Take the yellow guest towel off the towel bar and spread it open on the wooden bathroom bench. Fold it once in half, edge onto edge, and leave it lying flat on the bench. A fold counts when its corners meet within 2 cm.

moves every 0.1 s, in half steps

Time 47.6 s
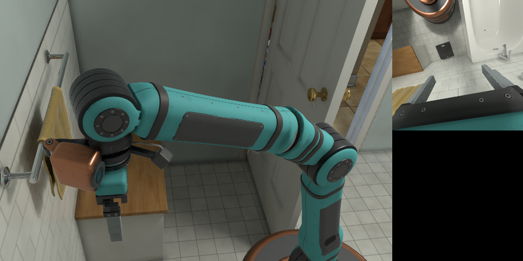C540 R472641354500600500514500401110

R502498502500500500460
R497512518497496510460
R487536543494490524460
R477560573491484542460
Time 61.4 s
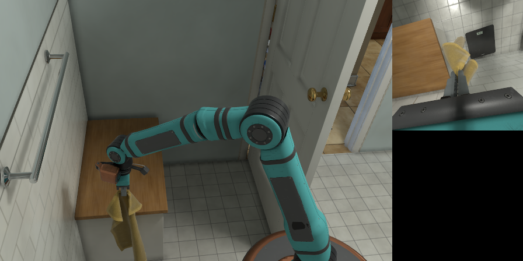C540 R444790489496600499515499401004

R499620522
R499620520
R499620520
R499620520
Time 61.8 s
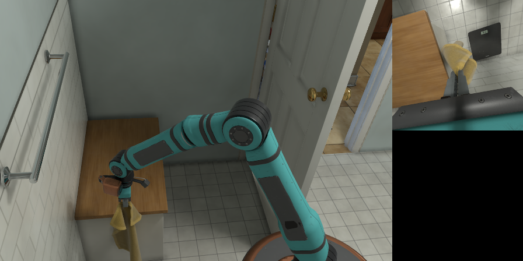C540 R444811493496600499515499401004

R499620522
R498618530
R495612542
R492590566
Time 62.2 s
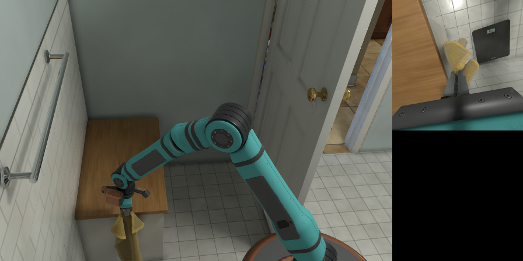C540 R443832499497600499515499401004

R488564589
R485534609
R484516621
R484506625
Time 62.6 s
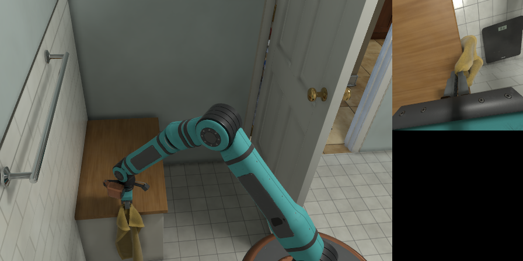C540 R440839518496600498515499401004

R482500625502500500500
R484498625
R482496625
R484496625
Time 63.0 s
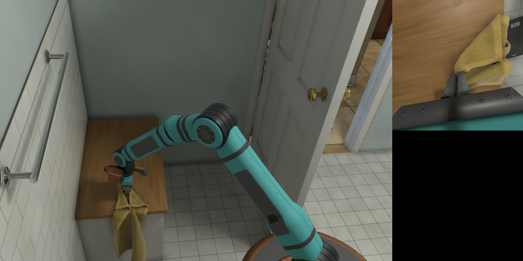C540 R437839540497600499515499401004

R484498625
R484496623
R484496623
R484496625
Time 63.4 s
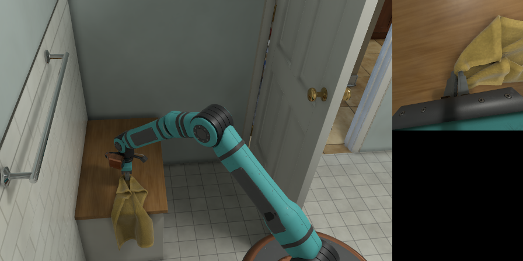C540 R433839561497600499515499401004

R482498625
R482498625
R482498623502500500500
R484498625
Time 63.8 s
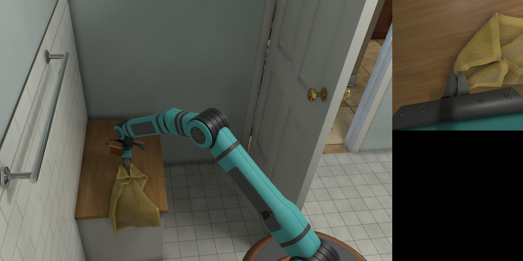C540 R430840583497600499515500401004

R484498625
R484498625502500500500
R484498623
R482498621
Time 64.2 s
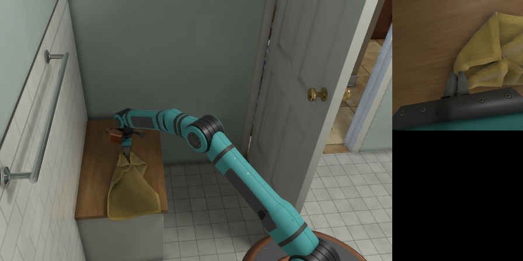C540 R427840605497600499515500401004

R484498617502500500500
R488498597
R491498574
R495496542
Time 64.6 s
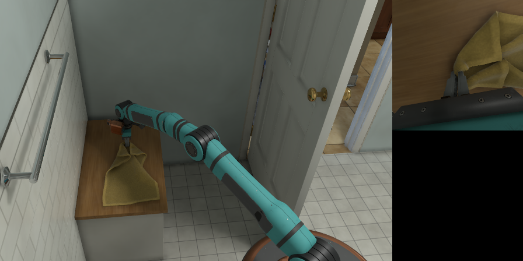C540 R424840621497600500515500401004

R497496518502500500500
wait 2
R502496498
hold
R502500498
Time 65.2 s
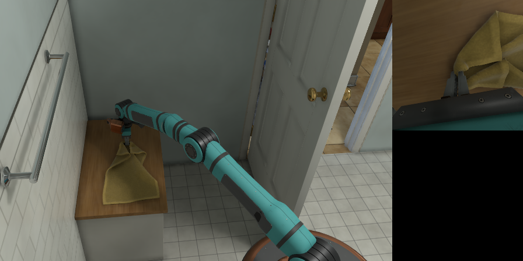C540 R424840623497600501515501401004

R502506498
R502510498
R502512498
R502510498
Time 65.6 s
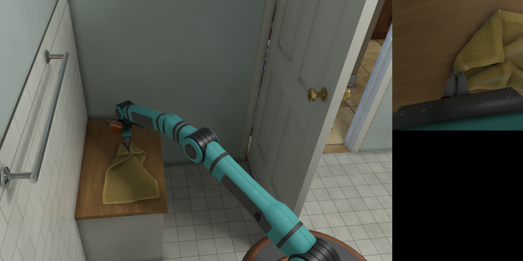C540 R424842623497600501515501401004

R502494498
hold
hold
hold
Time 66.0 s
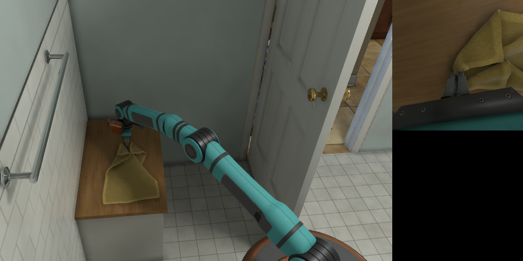C540 R424842623497600501515501401004

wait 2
R500496498500500500540
R500496498500500500540
R500498498500500500533
R502496498
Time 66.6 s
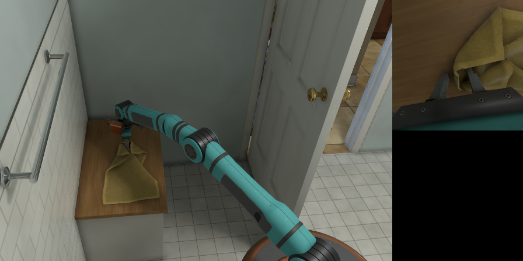C540 R424842622497600501515501401046

R502494498
R502482498
R502468498
R511446491500498500500
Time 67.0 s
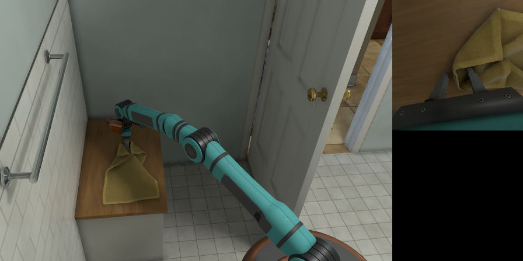C540 R424840622497600501515501401046

R521430479500496500500
R543432457500490498500
R562444438500486498500
R573462427500482496500
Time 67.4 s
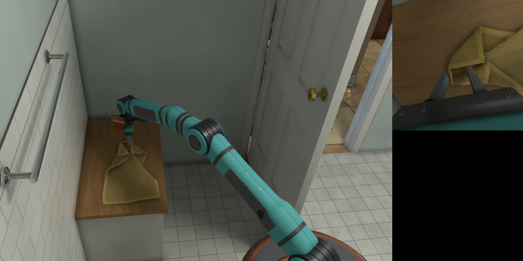C540 R430830617498600501519501402046

R573470429498484496500
R558476442498486496500
R543482457498490498500
R526490476
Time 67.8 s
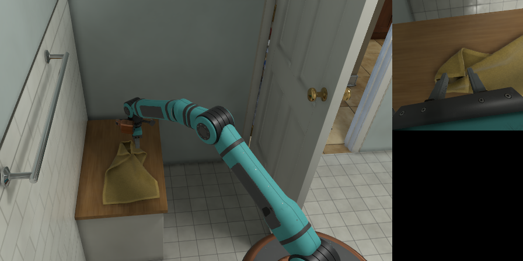C540 R441826606500600500528500404046

hold
R504496496
hold
hold
hold
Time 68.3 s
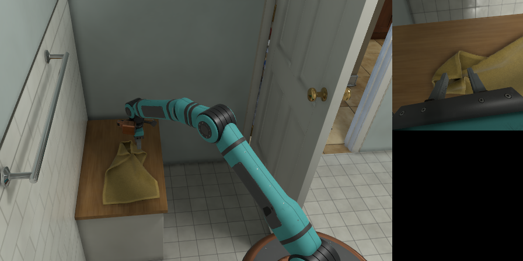C540 R442826605500600500529500404046

hold
R500494500
hold
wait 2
R502510500500504500500
